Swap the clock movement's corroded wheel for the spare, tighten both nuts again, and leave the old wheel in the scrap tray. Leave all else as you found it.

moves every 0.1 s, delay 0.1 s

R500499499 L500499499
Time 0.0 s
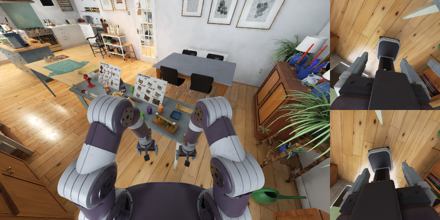C545 R534685325500600500600500501094e537560309 L474673327500600500600500500094e466552300

B501498501
B502494505
B504488511
B506482516
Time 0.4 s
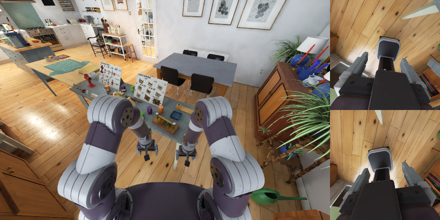C545 R534685325500600500600500501094e538560309 L475673327500600500600500501094e467552300

B509476522
B511471527
B513465532
B515459536
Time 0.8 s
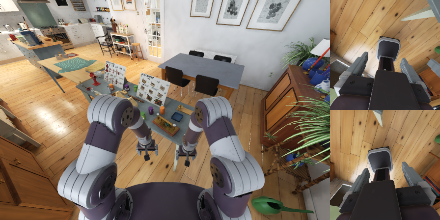C545 R533687325500600500600500501094e535562308 L474674327500600500600500501094e465554299

B517455540
B519451544
B521446549
B523442552
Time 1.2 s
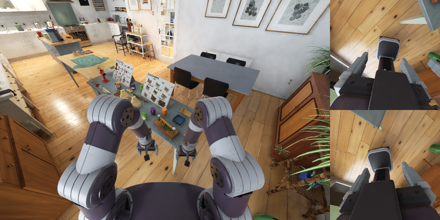C545 R535686326500600500600500502094e537560309 L475673328500600500600500502094e466552300

R501500500 B524439555
B525437557
B526434560
B527433561
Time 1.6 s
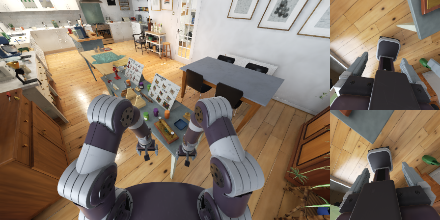C544 R539687325500600500600500502094e541561308 L480674326500600500600500502094e470553299

B528431563
B529430564
B529429564
B528431563
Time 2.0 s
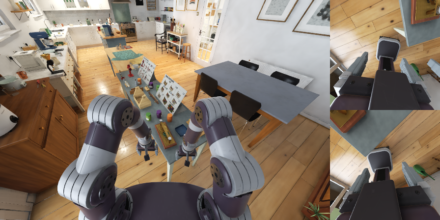C544 R534685328500600500600500501094e535560310 L474673330500600500600500501094e464552302

B528431563
B527433562
B526434560
B525437557
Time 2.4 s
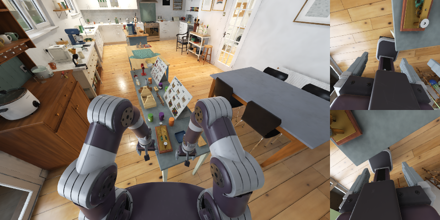C545 R534687326500600500600500502094e536562308 L475674327500600500600500502094e465554299

B524439555
B523442552
B521446549
B520450545
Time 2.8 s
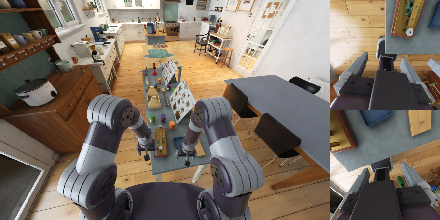C545 R536689326500600500600500501094e537563308 L476676327500600500600500501094e466555299

B518454541
B515459537
B513465532
B511470527
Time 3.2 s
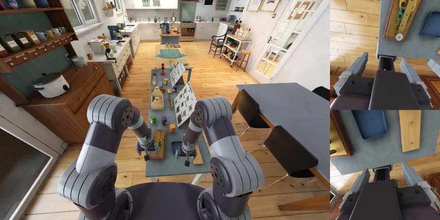C544 R536687326500600500600500499094e539562310 L477674328500600500600500499094e468553301

B509475522
B507481517
B504488511
B502494506
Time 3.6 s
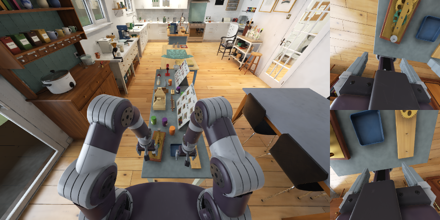C545 R531685326500600500600500500094e533559309 L472672328500600500600500500094e463551300

hold
hold
hold
hold
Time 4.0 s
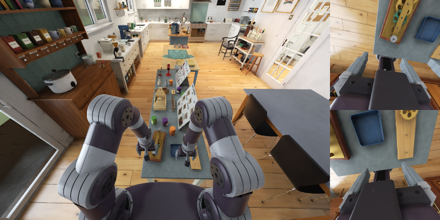C544 R531684325500600500600500500094e534559309 L472672328500600500600500500094e463551300

hold
hold
hold
hold
hold
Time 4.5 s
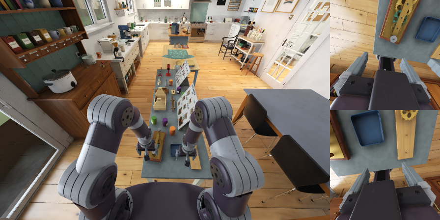C544 R531684325500600500600500500094e534559309 L472672328500600500600500500094e463551300

hold
L501502501500501500490
L502506504500502500479
L504511507500503500500
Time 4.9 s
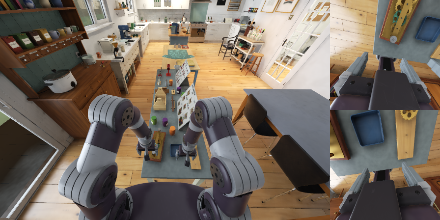C544 R531684325500600500600500500094e534559310 L472673328500600500600500499094e464551301

L506516509500505500469
L508519513501506500500
L508520514501507500489
L508519513500506500500
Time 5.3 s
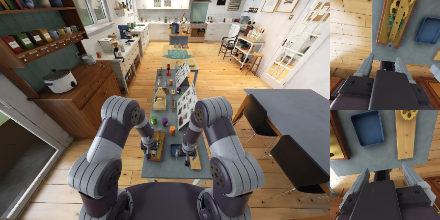C544 R531684325500600500600500500094e534559309 L475680333500600500600500491053e466557307

L507517512500505500489
L504513509501504500500
L502508505501503499500
L501503502
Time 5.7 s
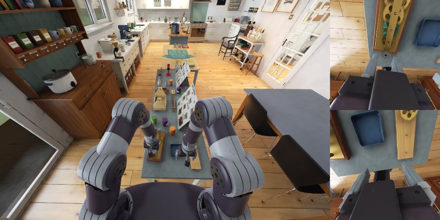C545 R531684325500600500600500500094e534559309 L477687338499600499599500484042e469564313

hold
hold
hold
L500500499
L500502499500500500496
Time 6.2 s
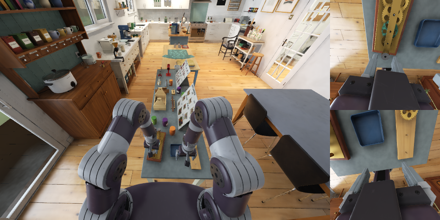C544 R531684325500600500600500500094e534559309 L477687338500600500599500484042e469565314

L500507500
L501511500500500500496
L501512500
L500509500
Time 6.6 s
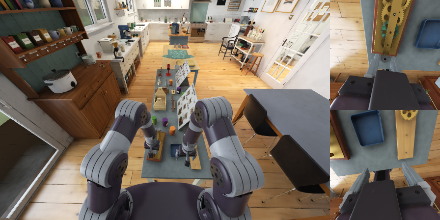C544 R531684325500600500600500500094e534559309 L478691339500600499599500484034e470568316

hold
hold
hold
hold
hold
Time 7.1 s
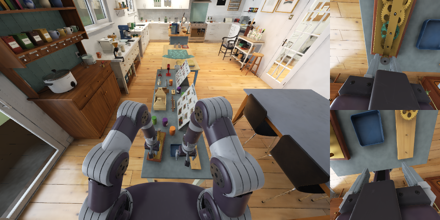C544 R531684325500600500600500500094e534559309 L477693339500600500599500484034e470570317

L500498499
hold
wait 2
L500499499500500500480
hold
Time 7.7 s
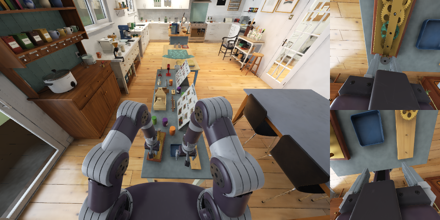C544 R531684325500600500600500500094e534559309 L477692339500600500599500484034e470569317

L501499499
hold
hold
hold
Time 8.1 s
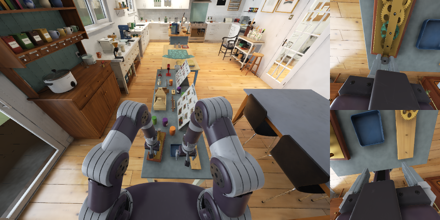C545 R531684325500600500600500500094e534559309 L478692339500600500599500484024e470569317

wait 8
L501499499500499500500
hold
L500499499500498500500
L500499499500497500500
hold
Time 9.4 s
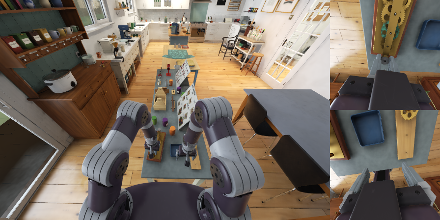C545 R531684325500600500600500500094e534559309 L478692339500600500599500485024e470569317

hold
hold
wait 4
L500499499500500500506
hold
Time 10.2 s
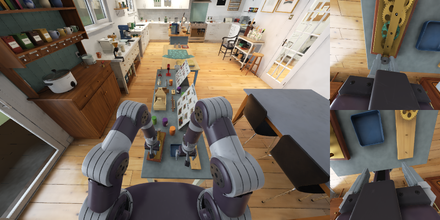C545 R531684325500600500600500500094e534559309 L477692339500600500599500487024e470569317

hold
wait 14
L500499499500496500500
L500499499500490500500
L500499499500486500500
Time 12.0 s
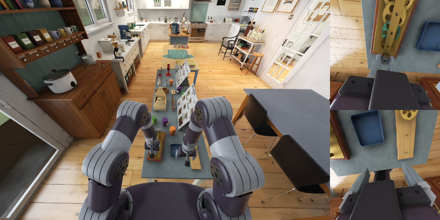C545 R531684325500600500600500500094e534559309 L477692339500600499599500489024e470569317

L500499499500485500500
L500499499500484500500
L500499499500484500500
L500499499500484500500
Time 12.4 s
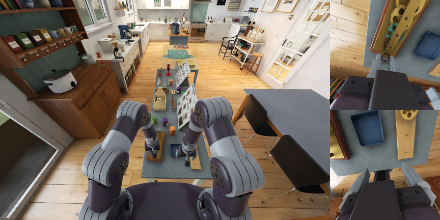C544 R531684325500600500600500500094e534559309 L478692339500600500599500511024e470569317

L500499499500484500500
L500499499500485501500
L500499499500485501500
L500499499500484500500
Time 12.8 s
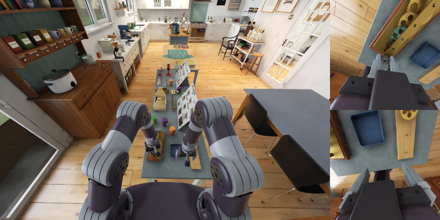C544 R531684325500600500600500500094e534559309 L478692339500600500594500533024e470569317

L500499499500484500500
L500499499500484500500
L500499499500484500500
L500499499500485500500
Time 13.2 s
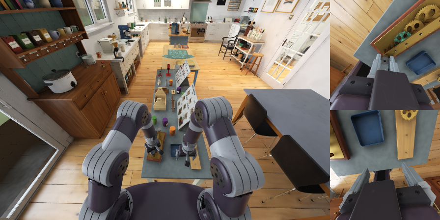C545 R531684325500600500600500500094e534559309 L478692339500600500584500554024e470569317

L500499499500485500500
L500499499500484500500
L500499499500484500500
L500499499500488500500
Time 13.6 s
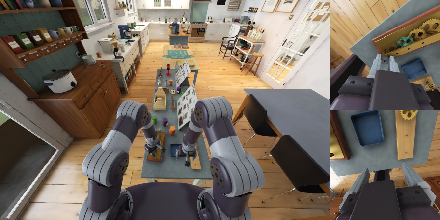C545 R531684325500600500600500500094e534559309 L478692339500600500569500572024e470569317

L500499499500494500500
hold
hold
L500499499500498500500
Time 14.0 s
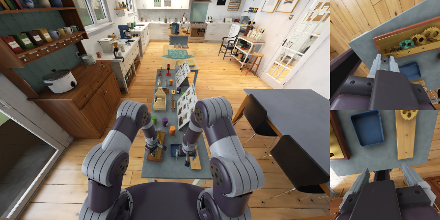C545 R531684325500600500600500500094e534559309 L478692339500600500561500580024e470569317

L500499499500487500500
L500499499500476500500
L500499499500470500500
L500499499500469500500
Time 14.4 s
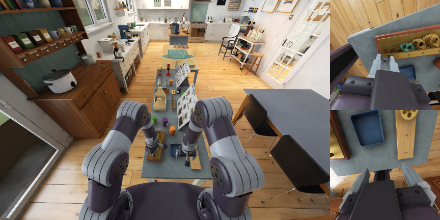C545 R531684325500600500600500500094e534559309 L478692339500600500545500589024e470569317

L500499499500468500500
L500499499500468500500
L500499499500469500500
L500499499500469500500
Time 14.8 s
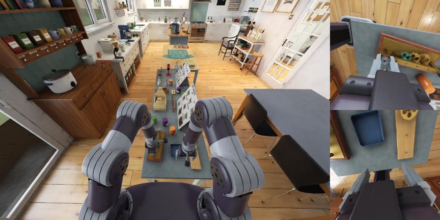C545 R531684325500600500600500500094e534559309 L478692339500600500500500600024e470569317

L500499499500469500500
L500499499500469500500
L500499499500469500500
L500499499500470500500
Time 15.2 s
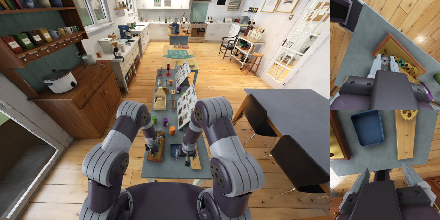C545 R531684325500600500600500500094e534559309 L478692339500600500456500590024e470569317

L500499499500481500500
hold
hold
L500499499500500500500
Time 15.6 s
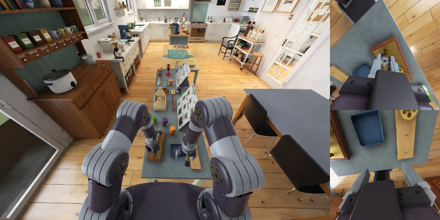C545 R531684325500600500600500500094e534559309 L478692339500600500432500574024e470569317

hold
hold
L500498499
hold
L500499499
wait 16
L500499499500500500514
hold
hold
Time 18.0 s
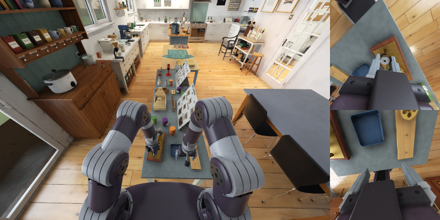C545 R531684325500600500600500500094e534559309 L478692339500600500432500574038e470569317

hold
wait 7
L500499499500507500500
L500499499500519500500
L500499499500528500500
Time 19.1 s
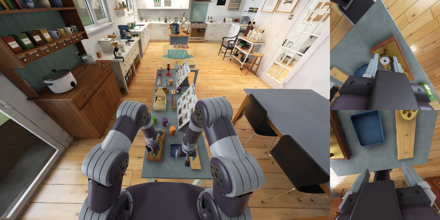C544 R531684325500600500600500500094e534559309 L478692339500600500438500579038e470569317

L500500499500531500500
L499500499500532500500
L499499499500532500500
L500499499500531500500
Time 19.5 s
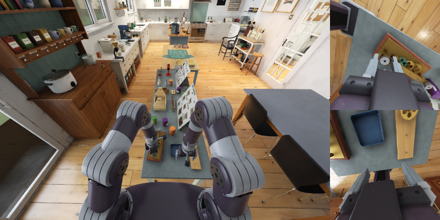C544 R531684325500600500600500500094e534559309 L477692339500600500479500598038e470569317

L500499499500531500500
L500499499500531499500
L500499499500532499500
L500500499500531500500
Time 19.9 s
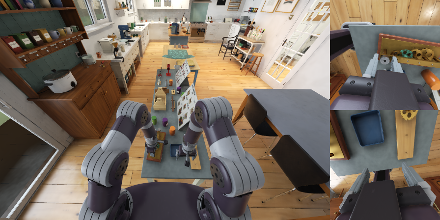C544 R531684325500600500600500500094e534559309 L478692339501600499525500597038e470569317

L500500499500531500500
L500499499500532500500
L500499499500532500500
L500499499500531500500
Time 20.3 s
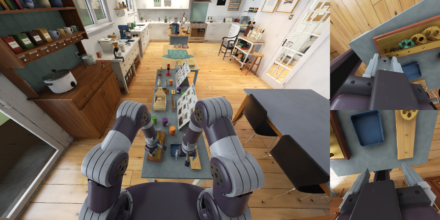C545 R531684325500600500600500500094e534559309 L478692339500600499566500575038e470569317

L499499499500531500500
L499499499500531500500
L500500499500532500500
L500500499500531500500
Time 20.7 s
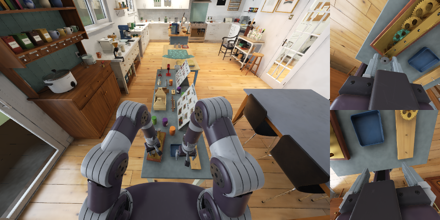C544 R531684325500600500600500500094e534559309 L477692339500600499593500538038e470569316

L500499499500531500500
L499499499500531500500
L500499499500532500500
L500499500500532500500
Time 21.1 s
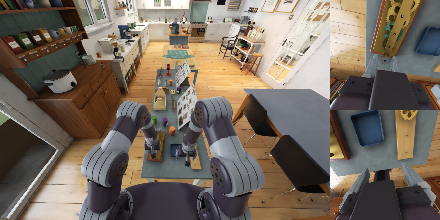C545 R531684325500600500600500500094e534559309 L477692339500600499600500492038e470569316

L500499500500531500500
L500499499500531500500
L500499499500531500500
L500499499500531500500
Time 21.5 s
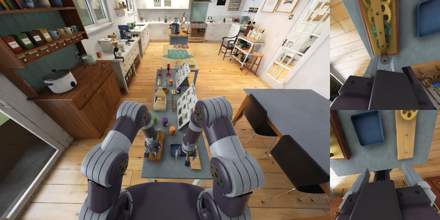C545 R531684325500600500600500500094e534559309 L477692339499600499585500448038e470569316

L500500499500524500500
L500500499500512500500
L499499499
hold
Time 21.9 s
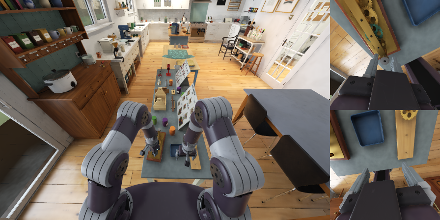C544 R531684325500600500600500500094e534559309 L478692339499600499567500426038e470570316

hold
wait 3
L500500499501500500496
hold
L500499498500500500496
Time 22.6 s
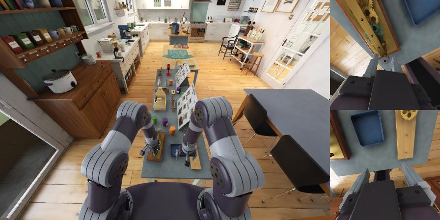C545 R531684325500600500600500500094e534559309 L477692339499600500568500426034e470569316

hold
L500499499500500500496
hold
L500499500500500500496
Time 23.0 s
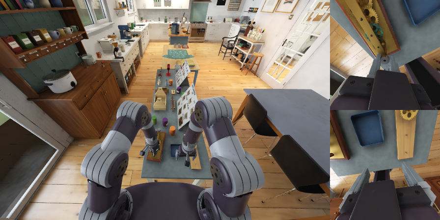C544 R531684325500600500600500500094e534559309 L477692339499600500568500426026e470569316

L500499499
hold
hold
L500499499500500500496
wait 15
L500499499500491500500
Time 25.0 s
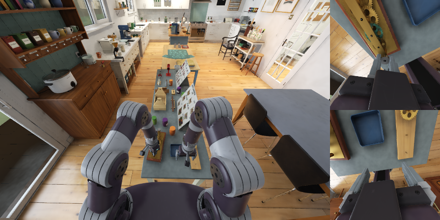C545 R531684325500600500600500500094e534559309 L477692339499600500568500426024e470569316

L500499499500475500500
L500499499500464500500
L500499499500460500500
L500499499500460500500
